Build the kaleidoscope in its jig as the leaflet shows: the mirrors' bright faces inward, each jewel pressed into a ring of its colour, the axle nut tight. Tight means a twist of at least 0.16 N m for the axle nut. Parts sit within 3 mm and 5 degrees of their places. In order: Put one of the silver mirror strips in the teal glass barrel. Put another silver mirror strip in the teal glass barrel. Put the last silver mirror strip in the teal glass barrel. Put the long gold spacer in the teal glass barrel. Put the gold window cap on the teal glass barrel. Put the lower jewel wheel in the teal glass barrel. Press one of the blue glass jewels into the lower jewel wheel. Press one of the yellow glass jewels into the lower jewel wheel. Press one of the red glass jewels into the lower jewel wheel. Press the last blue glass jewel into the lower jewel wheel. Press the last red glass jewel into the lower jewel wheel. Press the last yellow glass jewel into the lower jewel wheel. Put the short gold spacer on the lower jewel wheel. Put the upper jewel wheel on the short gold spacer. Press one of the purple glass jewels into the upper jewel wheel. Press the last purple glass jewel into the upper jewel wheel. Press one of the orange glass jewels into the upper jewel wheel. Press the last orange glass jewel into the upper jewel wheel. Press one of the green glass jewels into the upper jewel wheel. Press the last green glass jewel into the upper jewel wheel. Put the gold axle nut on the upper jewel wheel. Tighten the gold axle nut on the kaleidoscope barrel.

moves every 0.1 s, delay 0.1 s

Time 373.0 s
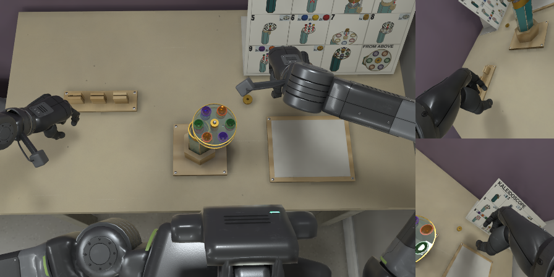C573 R538713348500600500493500600023t515520624i515574625m507544574r490541566l478539559e614663292 L418742330498600499434498425013t515473625i515433625m507456574r490460566l479461560e381702240

hold
hold
hold
R500505504500497500500
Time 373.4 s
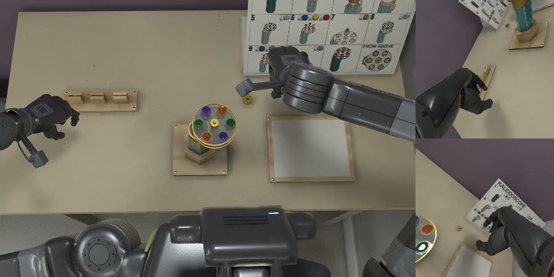C573 R538713348500600501493499600023t515520624i515574625m507544574r490541566l478539559e614663291 L418741330498600499434498425013t515473625i515433625m507456574r490460566l479461560e381702240

R499512508500493500500
R498521513500489500500
R497527516500486500500
R497531517500484500500
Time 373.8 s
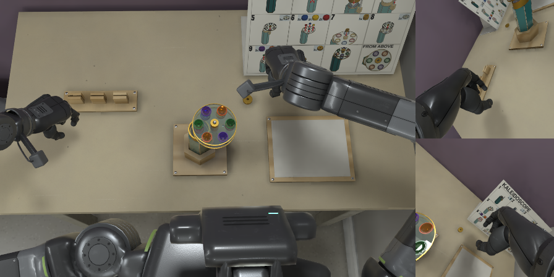C573 R536719352500600500482500598023t515520624i515574625m507544574r490541566l478539559e614669294 L418741330499600499434499425013t515473625i515433625m507456574r490460566l479461560e381702240

R497531516500484500500
R496530514500484500500
R495531513500484501500
R494530511501483501500
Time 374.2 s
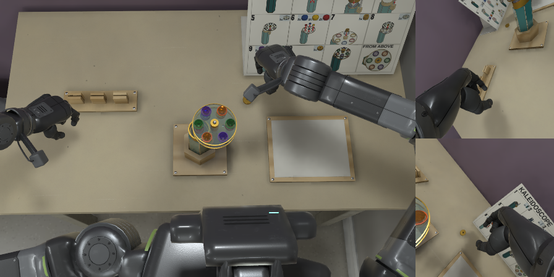C573 R534733358501600500459501591023t515520624i515574625m507544574r490541566l478539559e614679297 L418741330498600499434498425013t515473625i515433625m507456574r490460566l479461560e381702240

R495530508501483500500
R495531507501483500500
R496531506500484501500
R497532504500488501500
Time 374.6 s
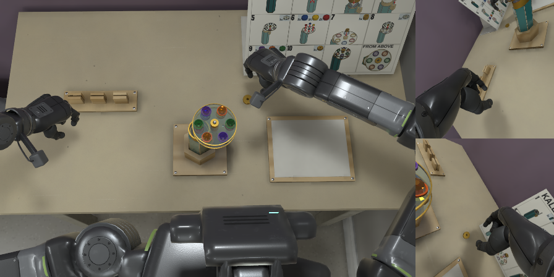C573 R532744362501600500440500580023t515520624i515574625m507544574r490541566l478539559e613686299 L418741330498600499434498425013t515473625i515433625m507456574r490460566l479461560e381702240

R497533501500491500500
R498531500500494500500
R499526499501495500500
R500519499501496500500e498509501
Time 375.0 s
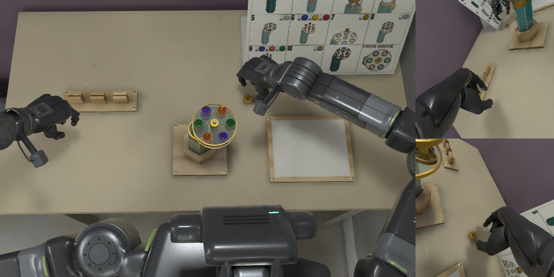C573 R530759363500600500429500570023t515520624i515574625m507544574r490541566l478539559e611697300 L418742330498600499434498425013t515473625i515433625m507456574r490460566l479461560e381702240

R500513499
R500506500500499500500
R501502499
hold
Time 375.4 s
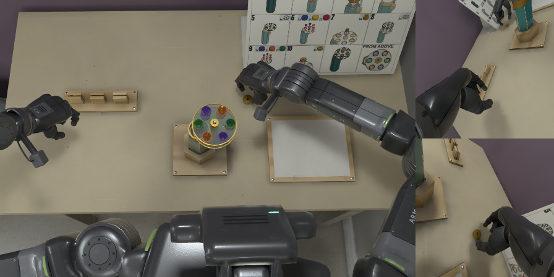C573 R530764362500600500427500568023t515520624i515574625m507544574r490541566l478539559e610698301 L418742330498600499434498425013t515473625i515433625m507456574r490460566l479461560e381702240

R501499499
hold
R500502500
R499504500
R499505500
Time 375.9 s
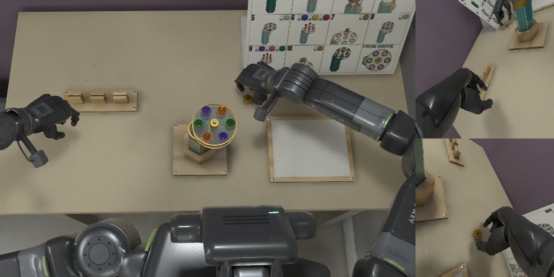C573 R530765362500600500426500568023t515520624i515574625m507544574r490541566l478539559e610699301 L418742330499600499434498425013t515473625i515433625m507456574r490460566l479461560e381702240

R499504500500501501500
R499505499
R500506499
R500506500
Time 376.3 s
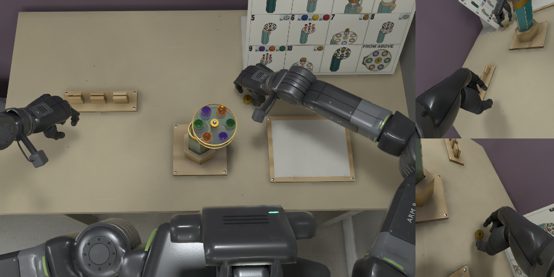C573 R529767362500600500427500568023t515520624i515574625m507544574r490541566l478539559e610700301 L418742330499600499434498425013t515473625i515433625m507456574r490460566l479461560e381702240

R501505500500501500500
R501504500
R501503500
hold
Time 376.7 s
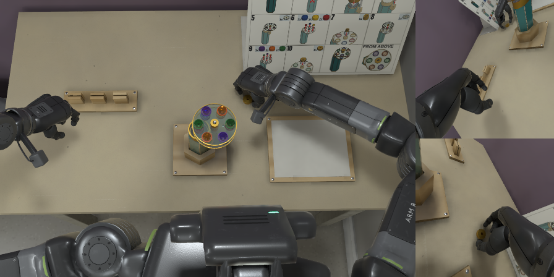C573 R529770362500600500428500569023t515520624i515574625m507544574r490541566l478539559e609701301 L418742330499600499434498425013t515473625i515433625m507456574r490460566l479461560e381702240

R501501499
hold
R501501499
R501501500
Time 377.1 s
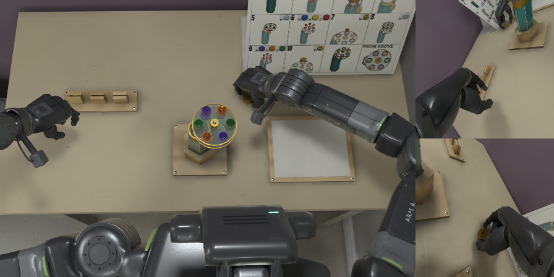C573 R529770362500600500428500569023t515520624i515574625m507544574r490541566l478539559e609702301 L418742330499600499434498425013t515473625i515433625m507456574r490460566l479461560e381702240

R501501500
hold
R500501499
hold
R501499500
hold
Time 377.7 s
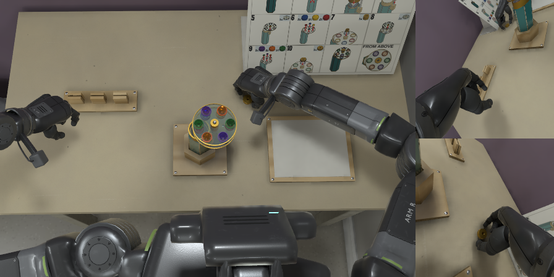C573 R529771363500600500428499569023t515520624i515573625m507544574r490541566l478539559e609702301 L418741330498600499434498425013t515473625i515433625m507456574r490460566l479461560e381702240

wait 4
Rt500501500i500499500
R500499499t500505500i500496500
hold
Rt500504500i500495500
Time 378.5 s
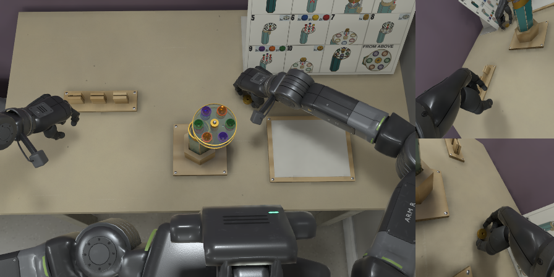C573 R529771362500600500428500569020t515523624i515572625m507544574r490541566l478539559e609702301 L418742330498600499434498425013t515473625i515433625m507456574r490460566l479461560e381702240

Rt500504500i500495500
hold
Rt500504500i500495500
Rt499504500i500495500
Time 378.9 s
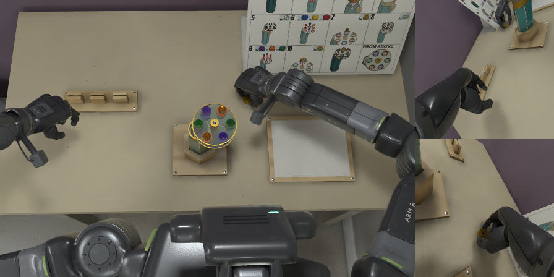C573 R529771362500600500428500569013t515527624i515566625m507544574r490541566l478539559e609702301 L418742330499600499434498425013t515473625i515433625m507456574r490460566l479461560e381702240

Rt500504500
Rt500503499
Rt501508498i501492498m500500497r500500498l501501498
Rt501512496i502487496r500500497
Rm500500497l501501497
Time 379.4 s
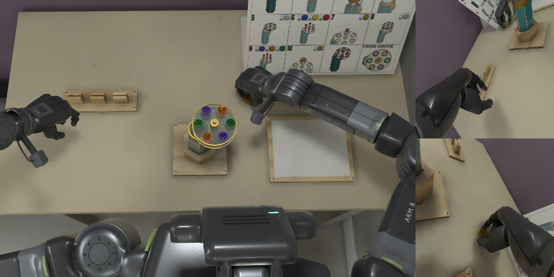C573 R529771362500600500428500569010t515529624i515564626m507544573r490541565l479539558e609702301 L418742330499600499434498425013t515473625i515433625m507456574r490460566l479461560e381702240

Rt501513497i502486496m500500497r500500497
Rt501513497m500500497r500500497l500500498
Rm500500497l500500498
Ri502487496m500500497r500500497l500500498
